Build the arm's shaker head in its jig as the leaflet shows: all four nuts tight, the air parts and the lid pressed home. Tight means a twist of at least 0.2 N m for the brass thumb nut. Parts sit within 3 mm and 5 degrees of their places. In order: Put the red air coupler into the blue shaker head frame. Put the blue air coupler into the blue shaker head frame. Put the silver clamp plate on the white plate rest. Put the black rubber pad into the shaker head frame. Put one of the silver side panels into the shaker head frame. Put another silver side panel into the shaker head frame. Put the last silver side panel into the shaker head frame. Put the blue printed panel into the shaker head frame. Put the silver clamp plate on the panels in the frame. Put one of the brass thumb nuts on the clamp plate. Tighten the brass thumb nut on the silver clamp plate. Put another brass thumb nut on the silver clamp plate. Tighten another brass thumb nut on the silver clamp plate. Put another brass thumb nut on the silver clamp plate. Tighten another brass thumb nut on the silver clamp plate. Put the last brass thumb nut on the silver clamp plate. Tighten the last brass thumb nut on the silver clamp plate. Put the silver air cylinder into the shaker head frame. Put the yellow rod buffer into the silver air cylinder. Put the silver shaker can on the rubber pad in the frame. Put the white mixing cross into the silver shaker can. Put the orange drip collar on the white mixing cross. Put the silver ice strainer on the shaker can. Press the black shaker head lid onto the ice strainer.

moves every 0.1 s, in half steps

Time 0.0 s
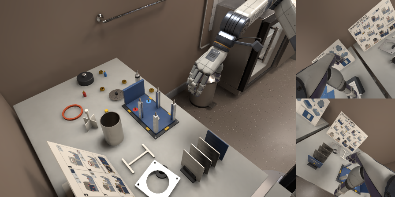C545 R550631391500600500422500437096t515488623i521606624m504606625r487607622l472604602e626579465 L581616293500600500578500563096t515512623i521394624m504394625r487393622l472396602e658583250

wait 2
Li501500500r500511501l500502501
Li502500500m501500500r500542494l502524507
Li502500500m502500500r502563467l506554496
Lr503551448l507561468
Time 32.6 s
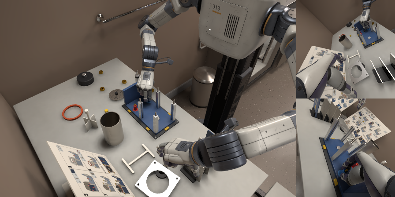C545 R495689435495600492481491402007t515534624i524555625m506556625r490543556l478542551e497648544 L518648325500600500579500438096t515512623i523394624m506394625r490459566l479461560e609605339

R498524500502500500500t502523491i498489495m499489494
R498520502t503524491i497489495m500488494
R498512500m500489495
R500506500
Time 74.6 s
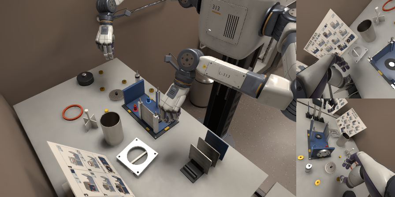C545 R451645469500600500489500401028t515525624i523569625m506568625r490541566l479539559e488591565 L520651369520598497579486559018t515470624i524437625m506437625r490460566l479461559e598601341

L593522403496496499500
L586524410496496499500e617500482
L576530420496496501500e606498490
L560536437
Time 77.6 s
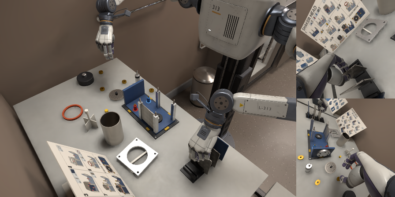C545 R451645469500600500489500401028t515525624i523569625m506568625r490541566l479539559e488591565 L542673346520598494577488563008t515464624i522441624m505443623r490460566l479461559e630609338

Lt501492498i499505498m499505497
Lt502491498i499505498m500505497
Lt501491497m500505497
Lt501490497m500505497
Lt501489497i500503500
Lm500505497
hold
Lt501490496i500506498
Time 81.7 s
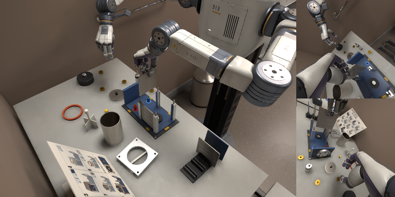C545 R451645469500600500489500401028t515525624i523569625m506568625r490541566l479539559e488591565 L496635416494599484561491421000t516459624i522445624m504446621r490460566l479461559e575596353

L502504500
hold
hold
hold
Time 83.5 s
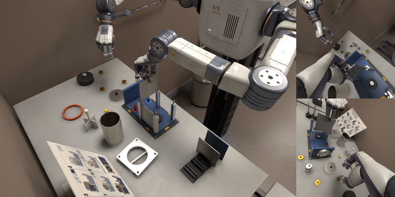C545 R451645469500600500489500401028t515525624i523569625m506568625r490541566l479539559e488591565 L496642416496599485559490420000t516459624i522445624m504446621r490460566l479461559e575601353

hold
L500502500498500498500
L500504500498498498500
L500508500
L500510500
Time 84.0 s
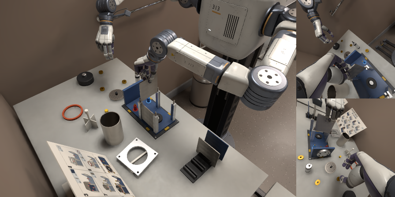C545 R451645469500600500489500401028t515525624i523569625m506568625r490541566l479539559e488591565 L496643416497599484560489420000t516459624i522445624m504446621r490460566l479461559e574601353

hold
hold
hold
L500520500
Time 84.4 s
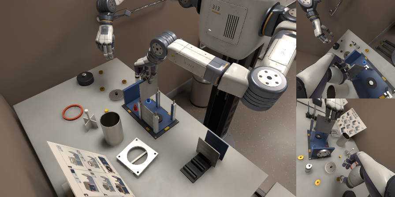C545 R451645469500600500489500401028t515525624i523569625m506568625r490541566l479539559e488591565 L496644416497599484560489420000t516459624i522445624m504446621r490460566l479461559e574602353

L500540500
L500560500e504528501
L500566500e503528504
L500572500e505532503
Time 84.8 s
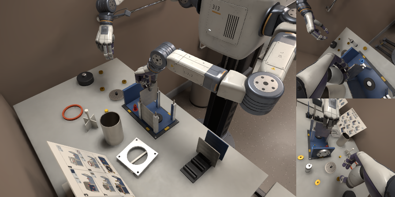C545 R451645469500600500489500401028t515525624i523569625m506568625r490541566l479539559e488591565 L496656416497599484560489420000t516459624i522445624m504446621r490460566l479461559e575607354

L500570500
L500562500
L500548500500500500500
L500536500
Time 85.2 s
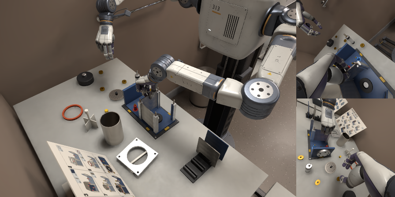C545 R451645469500600500489500401028t515525624i523569625m506568625r490541566l479539559e488591565 L496668416497599484560489420000t516459624i522445624m504446621r490460566l479461559e576613355

L500524500
L500510500
hold
hold
L500500500t500492497i499504498m501503499
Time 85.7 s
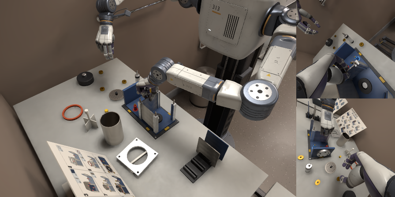C545 R451645469500600500489500401028t515525624i523569625m506568625r490541566l479539559e488591565 L496670416497599484560489420000t516459624i522445624m504446621r490460566l479461559e576615355

L500498500t500497499i500501499m500501500
L500484500t500501500i500499500m500499500
L500470500t500503500i500497500m499497500
L500462500t500504500i500496501m499496500
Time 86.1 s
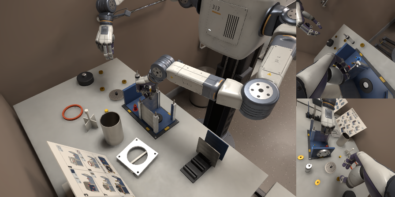C545 R451645469500600500489500401028t515525624i523569625m506568625r490541566l479539559e488591565 L496666416497599484560489420003t516462624i522443623m504444621r490460566l479461559e576613355

L500466500
L500478500t500506500i501498501m501497502
Lt499506500i501497501m502497503
Li501497501m502497503
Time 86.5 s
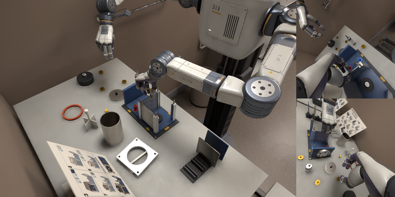C545 R451645469500600500489500401028t515525624i523569625m506568625r490541566l479539559e488591565 L496663416497599484560489420014t516468624i523439625m505440624r490460566l479461559e576611354

Lm502497502
Li501498500
L504494497500498500500m501498501
L508484490500494500500
L519476479500484500500
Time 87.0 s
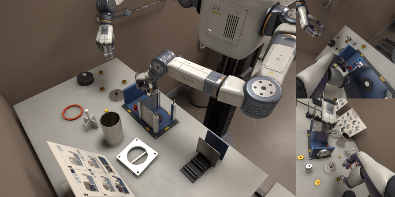C545 R451645469500600500489500401028t515525624i523569625m506568625r490541566l479539559e488591565 L497661415497599484561489421018t515469624i524437625m506437625r490460566l479461559e576610354

L532476464500474500500
L547478445498460500500e560478459
L563480428498448500500e577476454
L575488414498436500500
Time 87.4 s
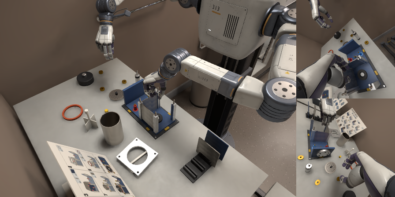C545 R451645469500600500489500401028t515525624i523569625m506568625r490541566l479539559e488591565 L506657405501599483579489440018t515469624i524437625m506437625r490460566l479461559e588606346

L583500403498428500500
L588508398496424501500
L590512395496424501500
L590512395498422498500
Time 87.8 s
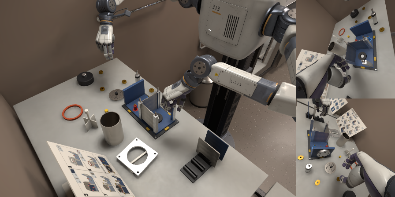C545 R451645468500600500489500401028t515525624i523569625m506568625r490541566l479539559e488591565 L521657388508598484597489480018t515469624i524437625m506437625r490460566l479461559e610607339

L589512393498422498500e598496491
L586514398498426498500e589492497
L579516405497432496500
L569518417497440496500
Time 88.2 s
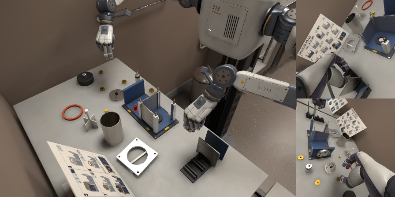C545 R451645469500600500489500401028t515525624i523569625m506568625r490541566l479539559e488591565 L541660364516598490592489538018t515469624i524437625m506437625r490460566l479461559e629606338

L554518434497452496500
L539518453498466498500
L525518471498478498500
L512512486500488498500
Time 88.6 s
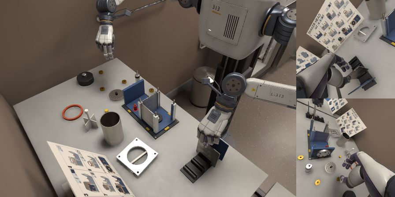C545 R451645469500600500489500401028t515525624i523569625m506568625r490541566l479539559e488591565 L550663354519598493579489560018t515469624i524437625m506437625r490460566l479461559e637607339

L505508493
L500506498
L500504500
hold
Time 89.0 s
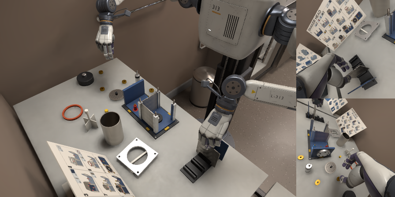C545 R451645469500600500489500401028t515525624i523569625m506568625r490541566l479539559e488591565 L551665353520598494577488562018t515469624i524437625m506437625r490460566l479461559e637607339

hold
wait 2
L500518500
L498536498498498500500
L498546498
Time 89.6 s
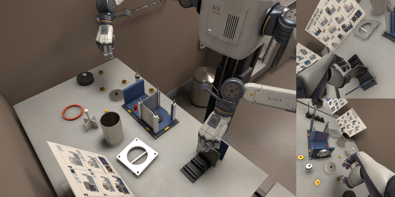C545 R451645469500600500489500401028t515525624i523569625m506568625r490541566l479539559e488591565 L551668353520598494577488562018t515469624i524437625m506437625r490460566l479461559e637609339

L498540500
L500524500e498502500
hold
hold
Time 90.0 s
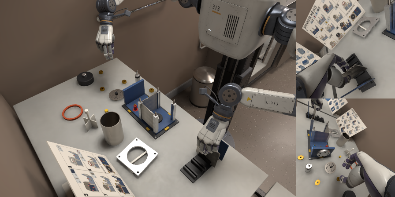C545 R451645469500600500489500401028t515525624i523569625m506568625r490541566l479539559e488591565 L550673353520598493577488563018t515469624i524437625m506437625r490460566l479461559e636610340

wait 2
Lt500495500i498505499m499506498
hold
Lt500494500i498505499m499506498
Lt501493499i499505498m499505497
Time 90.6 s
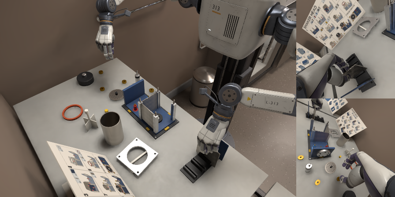C545 R451645469500600500489500401028t515525624i523569625m506568625r490541566l479539559e488591565 L550673353520598493577488563009t515465624i522441624m505442624r490460566l479461559e636610339

Lt501492499i499505498m499505497
Lt502492498i500505498m499505497
Lt501491498i500504499m500505498
Lt501489497m500505497
hold
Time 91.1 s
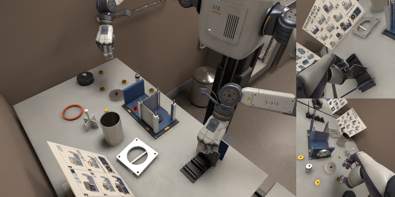C545 R451645469500600500489500401028t515525624i523569625m506568625r490541566l479539559e488591565 L550673353520598493577488563000t516459624i521445623m504446621r490460566l479461559e636610339

Lt501490496i499504499m500505497
Li499505498m501505497
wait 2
L500480500
L500460500
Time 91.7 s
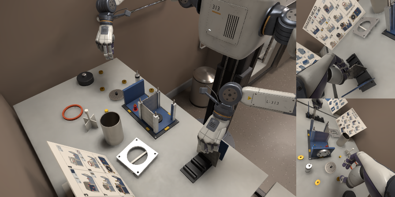C545 R451645469500600500489500401028t515525624i523569625m506568625r490541566l479539559e488591565 L550671353520598493577488563000t516459624i521446623m505446621r490460566l479461559e636610339

L500448500
L500454500
L500470500
L500486500
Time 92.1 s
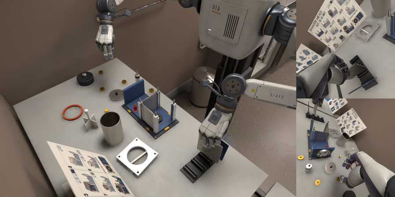C545 R451645469500600500489500401028t515525624i523569625m506568625r490541566l479539559e488591565 L550663353520598493577489563000t516459624i521445623m505447621r490460566l479461559e637607339

L500498500
hold
hold
L491492506500508500500
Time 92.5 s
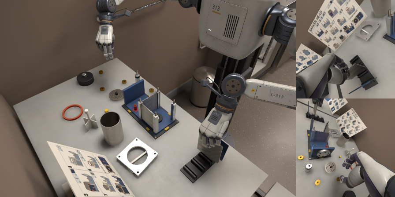C545 R451645469500600500489500401028t515525624i523569625m506568625r490541566l479539559e488591565 L550663353520598493577488563000t516459624i521445623m505447621r490460566l479461559e637607339

L479482510502516500500
L465470518502530502500
L449464525502542502500
L433454536502558502500
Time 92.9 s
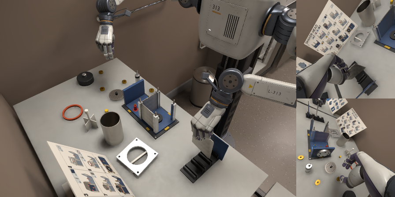C545 R451645469500600500489500401028t515525624i523569625m506568625r490541566l479539559e488591565 L544658357518598491588488547000t516459624i521445623m505447621r490460566l479461559e633605338

L423448546502570500500e446476493
L418444557502580500500e438472494
L422446564502584502500e433476499
L430446575504584501500e431482502
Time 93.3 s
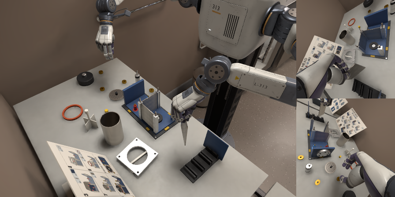C545 R451645469500600500489500401028t515525624i523569625m506568625r490541566l479539559e488591565 L526646369510598483599488488000t516459624i521445623m505447621r490460566l479461559e621600337

L439446584504586499500e426480505
L450450588504582499500
L458452588502580500500
L469464580502568500500
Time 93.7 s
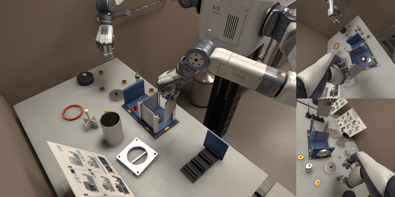C545 R451645469500600500489500401028t515525624i523569625m506568625r490541566l479539559e488591565 L516637386501598482577487437000t516459624i521445623m505447621r490460566l479461559e605597339

L477474569502556500500
L486488549502540498500
L492496534502528498500
L495502517502514500500
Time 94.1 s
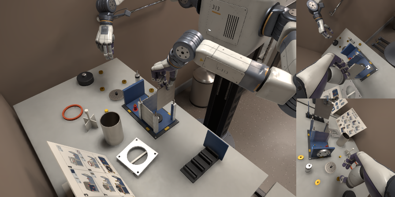C545 R451645469500600500489500401028t515525624i523569625m506568625r490541566l479539559e488591565 L513634396498599483558487419000t516459624i521445623m505447621r490460566l479461559e595597342

L499506506
L500506500
L500504500500500500500
L500502500
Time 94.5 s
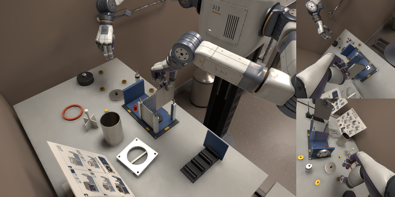C545 R451645469500600500489500401028t515525624i523569625m506568625r490541566l479539559e488591565 L513635396497599483557488419000t516459624i521445623m505447621r490460566l479461559e595598342

hold
hold
hold
hold
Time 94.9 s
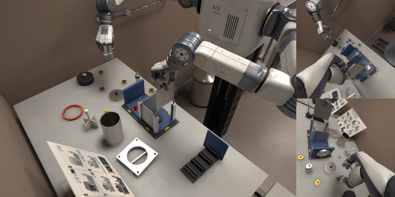C545 R451645469500600500489500401028t515525624i523569625m506568625r490541566l479539559e488591565 L513635396497599483557488419000t516459624i521445623m505447621r490460566l479461559e595598342

hold
hold
L500506498
L498514498500502498500
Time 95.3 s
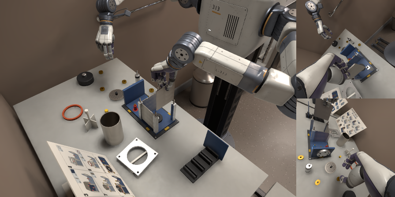C545 R451645469500600500489500401028t515525624i523569625m506568625r490541566l479539559e488591565 L513636396497599483557488419000t516459624i521445623m505447621r490460566l479461559e595598342

L498520498
L500522500
L500524500
L500522500
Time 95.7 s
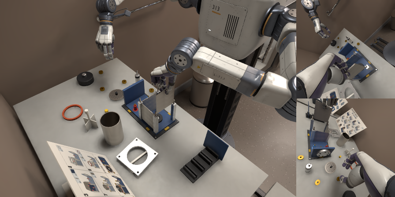C545 R451645469500600500489500401028t515525624i523569625m506568625r490541566l479539559e488591565 L513640396498599483556487418000t516459624i521445623m505447621r490460566l479461559e595601342

L500514500
hold
hold
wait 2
L500500500
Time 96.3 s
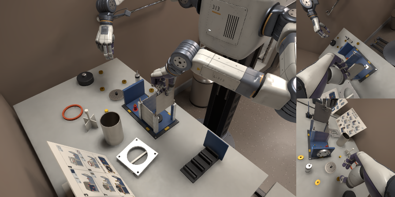C545 R451645469500600500489500401028t515525624i523569625m506568625r490541566l479539559e488591565 L513642396498599483556487418000t516459624i521445623m505447621r490460566l479461559e595602343

L500502502
hold
L500504502
L500504500498502500500
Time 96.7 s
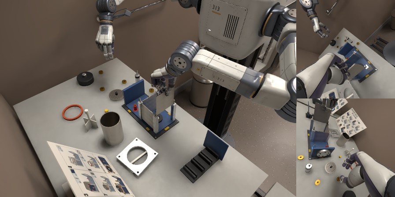C545 R451645469500600500489500401028t515525624i523569625m506568625r490541566l479539559e488591565 L513643396498599483556487418000t516459624i521445623m505447621r490460566l479461559e595602343

L500506500
L500508500
L500510500
L500508500
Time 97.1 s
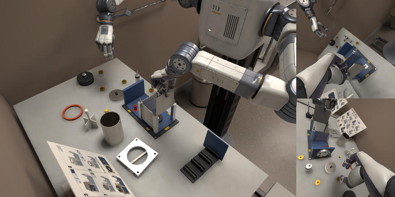C545 R451645469500600500489500401028t515525624i523569625m506568625r490541566l479539559e488591565 L513645396498598482556486418000t516459624i521445623m505447621r490460566l479461559e595603343

hold
hold
hold
L500518500e502502500
L500540500e502514502
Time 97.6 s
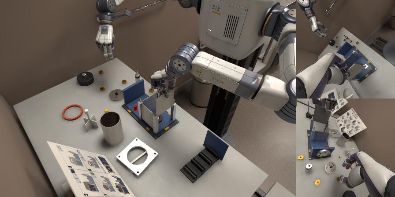C545 R451645469500600500489500401028t515525624i523569625m506568625r490541566l479539559e488591565 L512645396498598482556487418000t516459624i521445623m505447621r490460566l479461559e595603343

L500558500e506524501
L500566500
L500570500
L500572500
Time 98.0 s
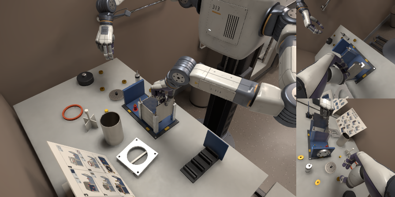C545 R451645469500600500489500401028t515525624i523569625m506568625r490541566l479539559e488591565 L512659396498598482556486418000t516459624i521445623m505447621r490460566l479461559e596609343

L500562500
L500548500
L500534500
L500524500
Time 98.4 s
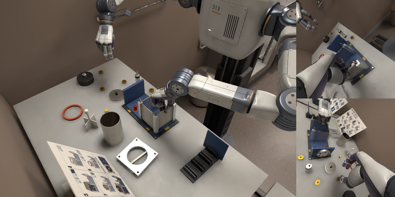C545 R451645469500600500489500401028t515525624i523569625m506568625r490541566l479539559e488591565 L512669396498598482556487418000t516459624i521445623m505447621r490460566l479461559e596614345

L500512500
hold
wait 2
Lt500495498i500502499m500502499
L500500500t500499500i500500501m500500501
